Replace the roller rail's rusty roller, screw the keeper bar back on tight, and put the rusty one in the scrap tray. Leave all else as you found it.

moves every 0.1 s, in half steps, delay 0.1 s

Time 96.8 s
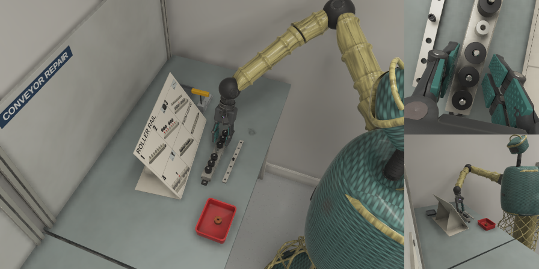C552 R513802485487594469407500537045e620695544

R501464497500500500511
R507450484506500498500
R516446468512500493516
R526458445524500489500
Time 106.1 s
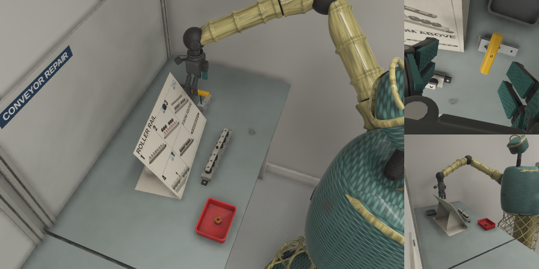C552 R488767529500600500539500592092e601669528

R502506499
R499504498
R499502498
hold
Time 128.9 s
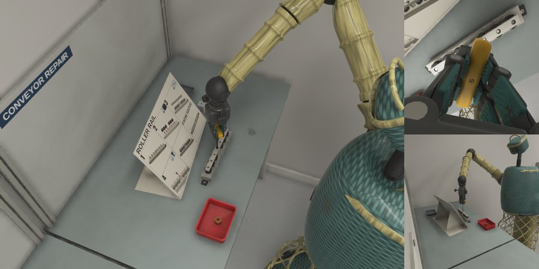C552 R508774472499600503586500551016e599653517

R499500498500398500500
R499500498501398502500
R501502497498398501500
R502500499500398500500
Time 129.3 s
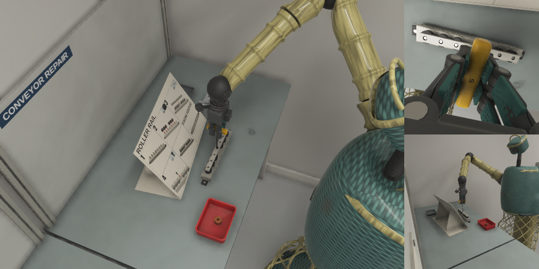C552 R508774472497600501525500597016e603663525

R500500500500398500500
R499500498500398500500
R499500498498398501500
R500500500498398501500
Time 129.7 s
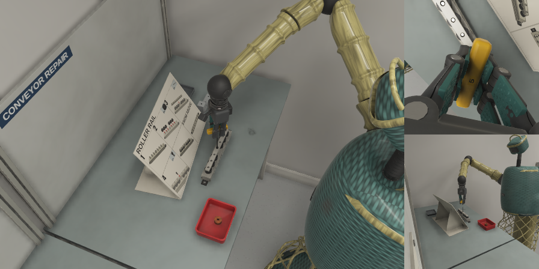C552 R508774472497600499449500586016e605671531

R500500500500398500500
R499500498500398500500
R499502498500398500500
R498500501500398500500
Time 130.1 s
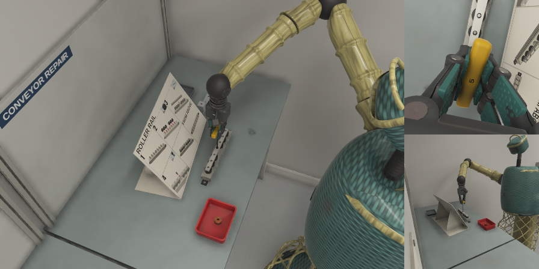C552 R508774472499600497406500534016e605677534

R500500500500398500500
R499500498498400501500
R499500498498398501500
R502500499500398500500e495530510
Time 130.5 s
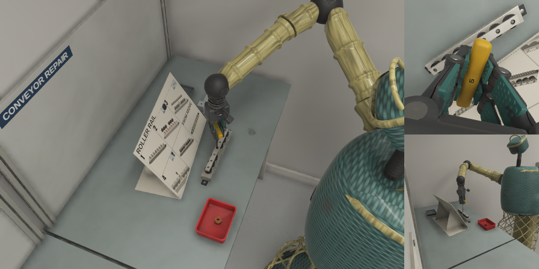C552 R508774472502600497414500449016e604685537

R499500498500398500500
R499500498500398500500
R499500498500398500500
R499500498501402502500
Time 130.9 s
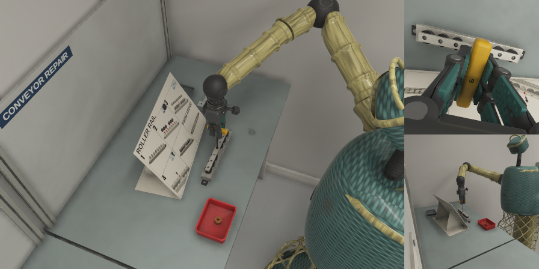C552 R508774472503600499466500406016e603689538

R500500500500412500500
R500500500500436500500
R499502498500470500500
R501504497
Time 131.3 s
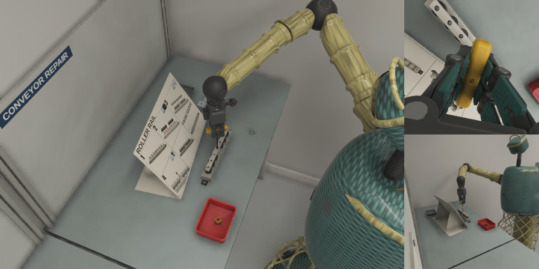C552 R508774472503600501522500403016e602692539

hold
R500506500
R500510500
R500508500
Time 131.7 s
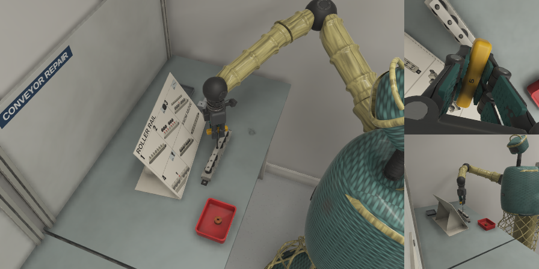C552 R508776472504600501522500403016e602693539

hold
R499502498
hold
hold
R500502500500524500500
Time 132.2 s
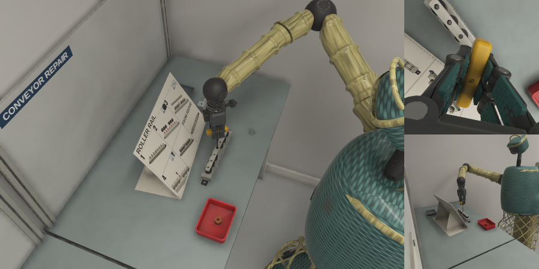C552 R508776472504600501522500403016e602693539

R500502500500554500500
R500502500500578500500e504496500
R500502500500596500500
R500502500500604500500
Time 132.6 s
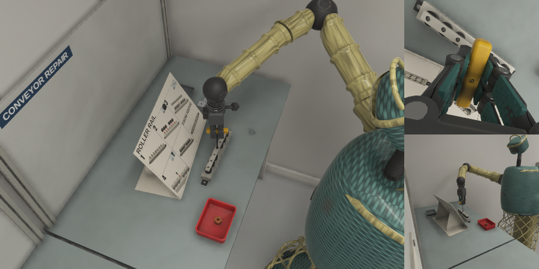C552 R508776472503600499477500403016e603691539

R500502500502604499500
R499502498502604499500
R499502498502604499500
R500502500500602500500
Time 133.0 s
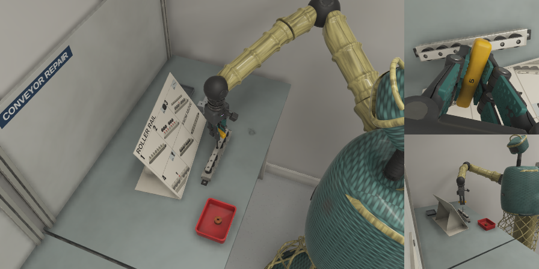C552 R508776472502600497414500449016e603685537

R500502500500600500500e507482495
R500502500500598500500
R500502500502598499500
R498502501501600497500
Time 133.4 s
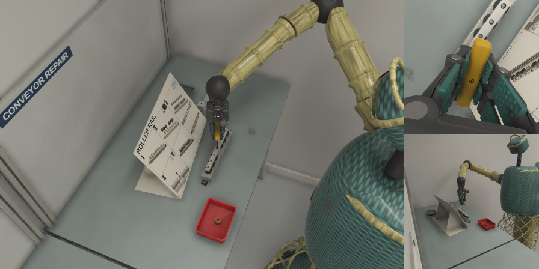C552 R508776472499600497403500523016e605680535

R498502501499600498500
R500502500500598500500
R499502498502598499500
R499502498502600499500e493468481
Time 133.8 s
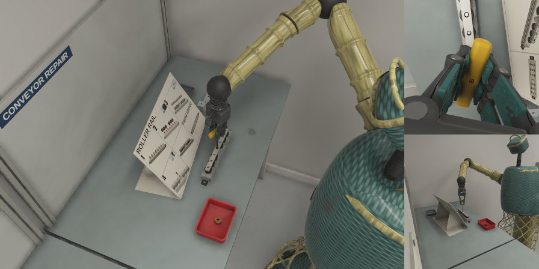C552 R508776472497600498445500584016e604673532

R499502498502600499500
R500502500500598500500
R500502500500598500500
R500502500502600499500
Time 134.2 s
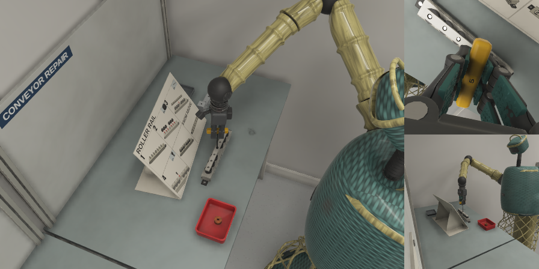C552 R508776472496600500518500598016e602666527

R499502498502602499500
R497502499502604499500
R498502501502604499500
R500502500502604499500
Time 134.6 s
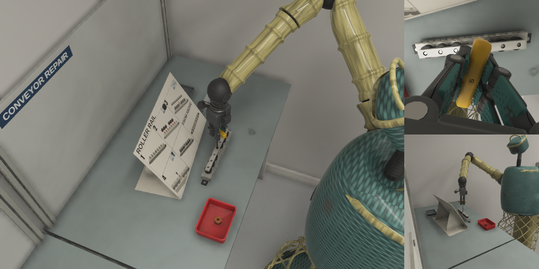C552 R508776472498600503583500556016e599656519

R500502500502604499500
R500502500502598499500e481464462
R500502500502584499500
R500498500502558499500
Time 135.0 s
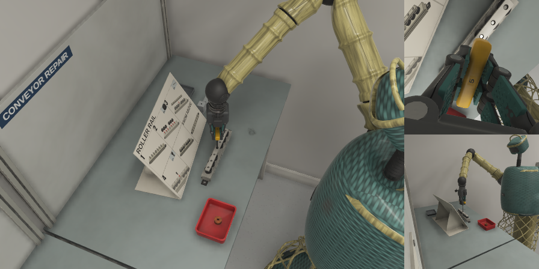C552 R508776472501600503599500484016e595648511

R498490501502522499500
R500486500502486499500
R500488500500460500500
R500494500498438501500
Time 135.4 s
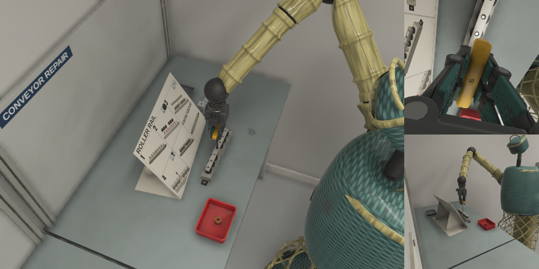C552 R508774472501600504597500476016e596648511

R500498500500416500500
R500502500500402500500
R499500498498398501500
R499500498498398501500
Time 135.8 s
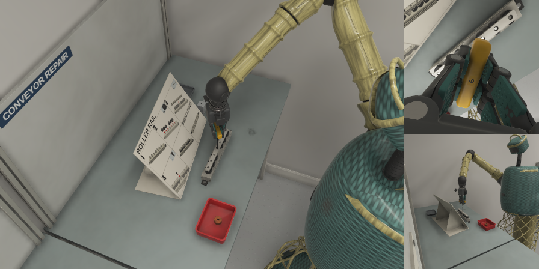C552 R508774472499600504595499532016e599654517

R500500500500398500500
R500500500500398500500
R499500498498400501500
R499500498498398501500
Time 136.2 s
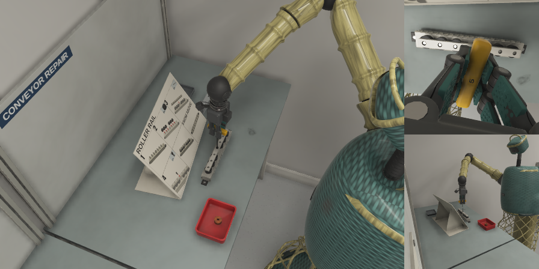C552 R508774472497600502536499593016e603665527

R500500500500398500500
R500500500500398500500
R499500498498398501500
R501500497500398500500
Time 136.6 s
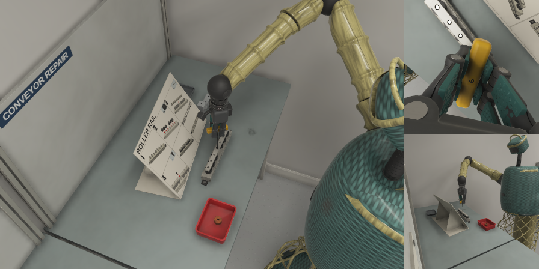C552 R508774472497600499459500591016e605674532

R500500500500398500500
R500502500500398500500
R499500498498398501500e502538516
R499500498498398501500
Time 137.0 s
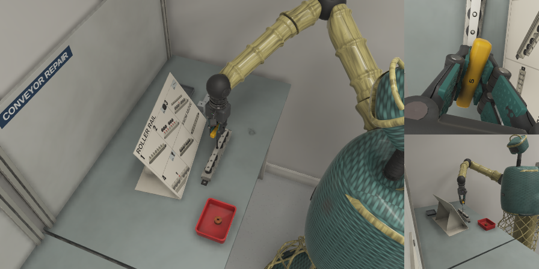C552 R508774472499600497407500536016e605681536

R500500500500398500500
R499500498500398500500
R499500498500398500500
R500500500500398500500
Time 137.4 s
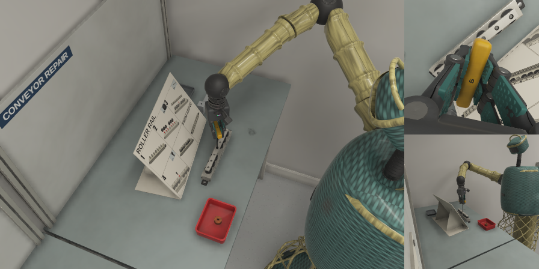C552 R508774472501600497409500459016e604687538

R500500500500398500500
R499500498500398500500
R499500498500400500500e494524507
R499500498500404500500
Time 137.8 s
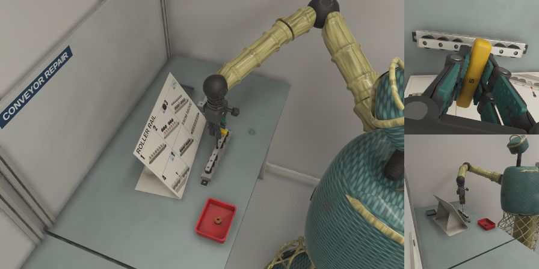C552 R508774472503600499464500407016e603691539

R500500500500410500500
R502500499500432500500
R501502497500466500500
R499502498
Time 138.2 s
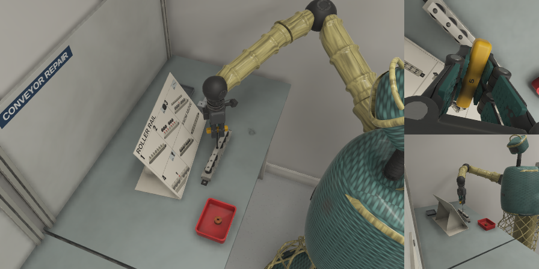C552 R508774472504600501521500402016e602694539

R499504498
R500504500
R500508500
R500508500
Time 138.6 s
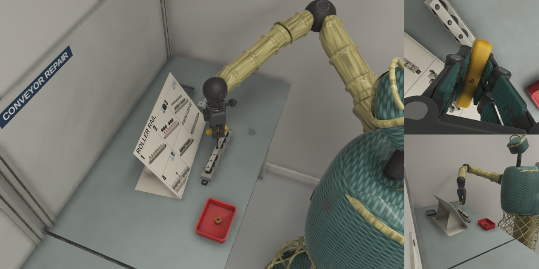C552 R508775472504600501523500403016e602694539

hold
hold
R499502498500526500500
R499502498500554500500
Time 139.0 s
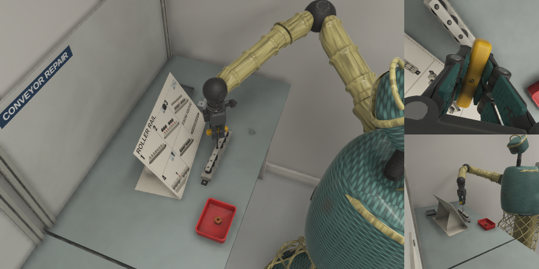C552 R508776472504600501520500402016e602694539

R500502500500578500500
R500502500500594500500e503490497
R499502498502602499500
R499502498502604499500
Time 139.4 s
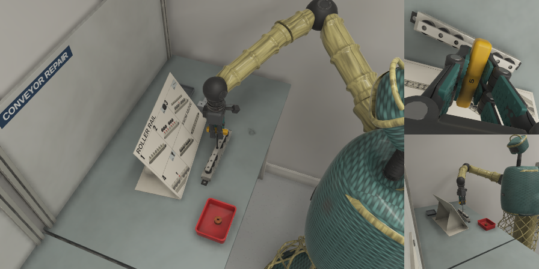C552 R508776472503600498458500409016e603691539

R500502500500604500500
R500502500500604500500e507486497
R500502500500602500500
R499502498502600499500
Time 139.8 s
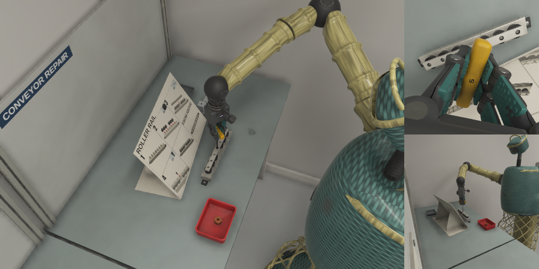C552 R508776472501600497409500458016e604688538

R499502498502598499500
R499502498502598499500
R500502500500600500500
R500502500500600500500e501478491
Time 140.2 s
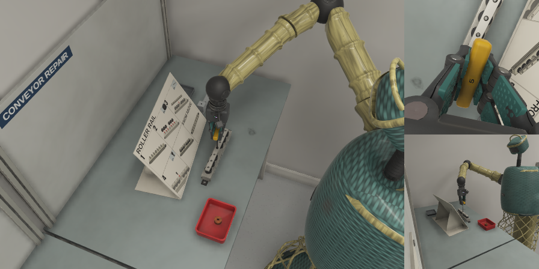C552 R508776472498600497409500541016e604680535

R500502500500598500500
R500502500500598500500
R500502500500600500500
R499502498499600498500
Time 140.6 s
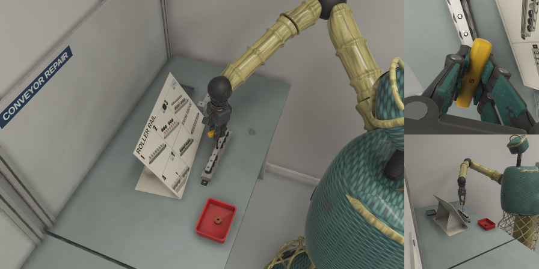C552 R508776472496600499462500593016e604674532

R497502499501598497500
R499502498502598499500
R500502500502600499500
R500502500500602500500e489468476
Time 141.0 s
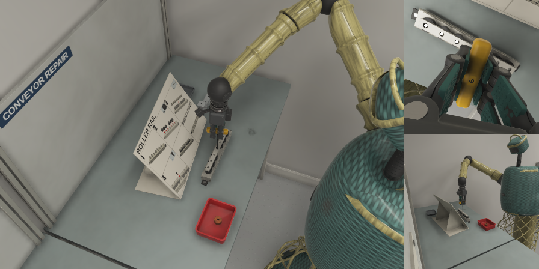C552 R508776472497600502537500593016e602665527

R500502500500602500500
R500502500502604499500
R499502498502604499500
R499502498502604499500
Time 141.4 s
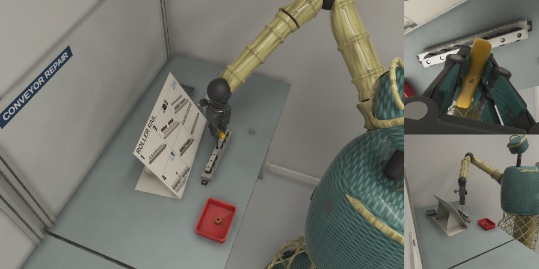C552 R508776472498600503592500539016e599657520

R499502498502598499500
R500502500502586499500
R500498500500558500500
R498490501500520500500
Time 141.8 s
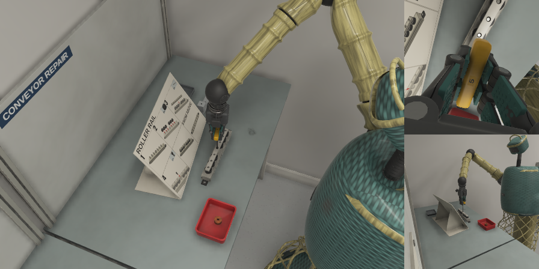C552 R508776472501600504596500471016e596650513

R498484501500486500500
R500488500500460500500
R501496497500438500500
R499500498500416500500
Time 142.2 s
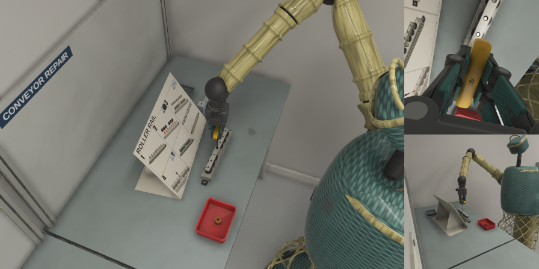C552 R508774472500600504599500487016e598652515

R500500500500402500500
R500500500500400500500e518548542
R500500500498400501500
R500500500498398501500
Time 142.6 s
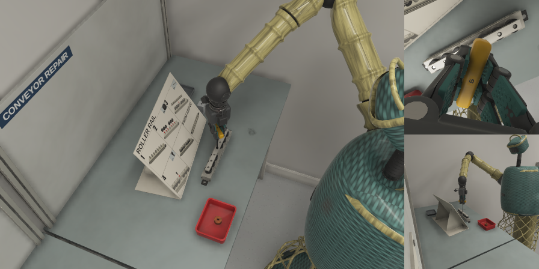C552 R508774472498600503582500557016e601662524

R499500498500398500500
R499500498500398500500
R499500498500398500500
R500500500498398501500
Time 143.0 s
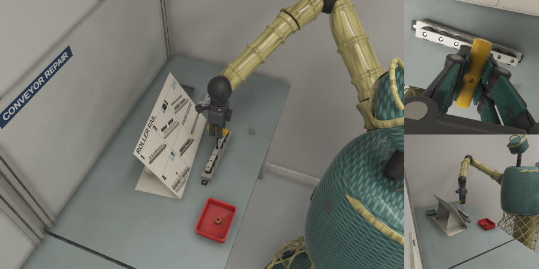C552 R508774472497600501517500598016e604670530

R500500500498398501500
R500502500500400500500
R499500498500402500500
R499500498500404500500
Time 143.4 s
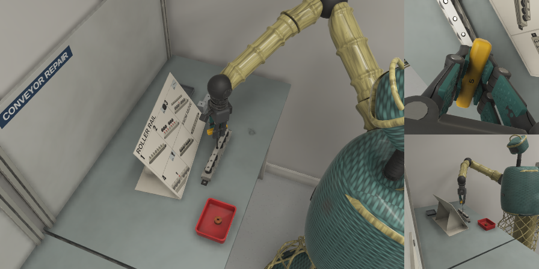C552 R508774472497600498451500587016e605676533

R499500498498404501500
R500500500498400501500
R500500500500398500500e497536514
R499500498500398500500
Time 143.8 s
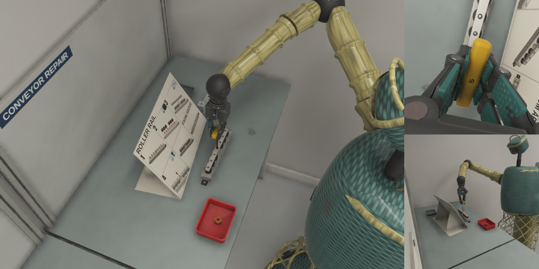C552 R508774472499600496402500521016e605685537

R499500498500398500500
R499500498500398500500
R502500499500398500500
R500500500498398501500
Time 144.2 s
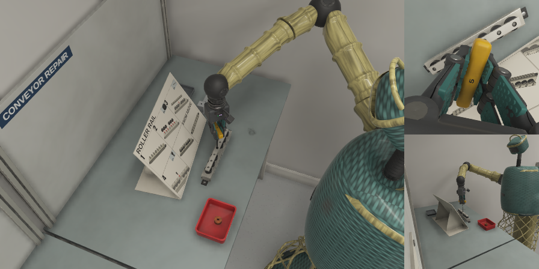C552 R508774472502600497416500446016e604689538

R499500498498398501500
R499500498500398500500
R499498498501402502500
R499500498501410502500
